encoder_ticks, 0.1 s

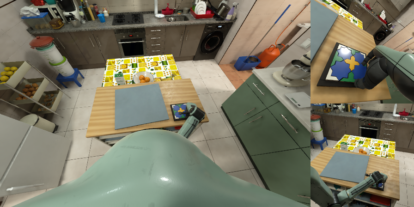R joints 41 6 104 17 -75 -26, 520 -282 43, 2 0 -100, 97 -25 2, 39, tips 18 17 149, 19 95 150, 8 54 76, -14 52 67. Torso joints 780. Camera 100 -1 847, 54 -1 -84, -2 -100 0
2512,2112,3227,2237,1198,1757,39,18,17,149,19,95,150,8,54,76,-14,52,67,780

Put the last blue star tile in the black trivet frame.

2512,2113,3230,2237,1194,1758,39,18,17,149,19,95,150,8,54,76,-14,52,67,780
